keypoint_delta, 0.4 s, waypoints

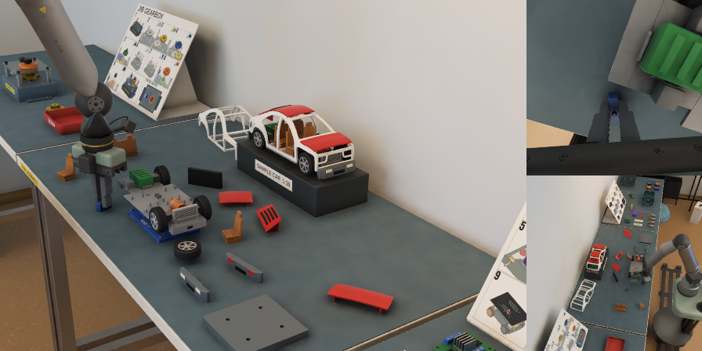R -341 648 1378, 0 100 0, 85 0 -53, 11. Base. Camera 671, 0 39 92, 100 0 0

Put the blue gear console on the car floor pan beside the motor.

R501482500510500493491500505
